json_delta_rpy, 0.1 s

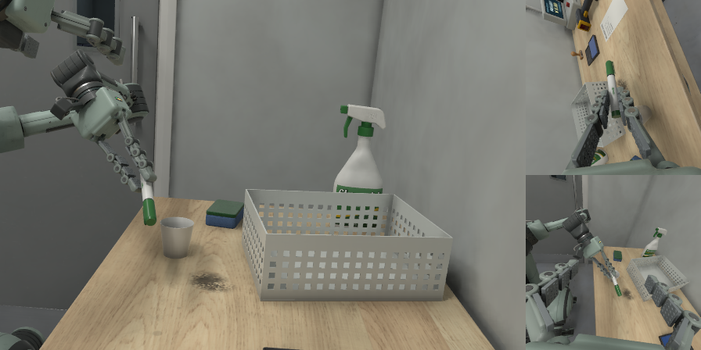R 443 -196 351, 26 87 -42, 96 -28 2, 116. L 499 -54 155, 61 -50 -62, -69 6 -72, 15. Camera 684 -923 393, 2 97 -24, 100 0 8

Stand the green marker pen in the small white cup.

{"left": {"position": {"x": 1.0, "y": 5.6, "z": 8.1}, "rotation": {"roll": 5.1, "pitch": -3.0, "yaw": -3.5}, "grip": 0.00}}
